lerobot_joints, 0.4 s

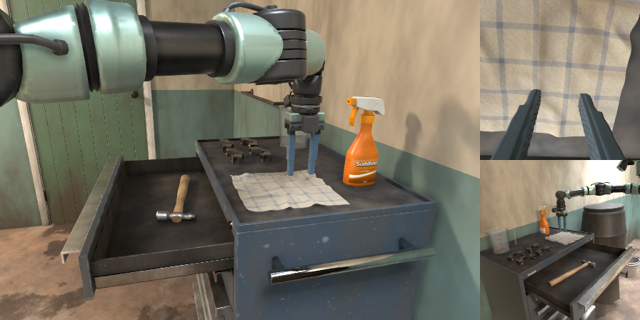R joints -13 93 -97 48 -84 87 -26, 519 348 167, 1 1 -100, 100 -6 1, 41. Torso joints 642. Camera 205 -278 405, 24 92 -30, 97 -25 2
{"j1.pos": -13.5, "j2.pos": 92.9, "j3.pos": -96.5, "j4.pos": 47.6, "j5.pos": -83.7, "j6.pos": 86.5, "j7.pos": -26.1, "grip.pos": 51, "t1.pos": 642.0}

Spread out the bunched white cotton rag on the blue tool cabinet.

{"j1.pos": -11.8, "j2.pos": 93.4, "j3.pos": -96.1, "j4.pos": 39.0, "j5.pos": -83.7, "j6.pos": 87.1, "j7.pos": -36.3, "grip.pos": 30, "t1.pos": 642.1}
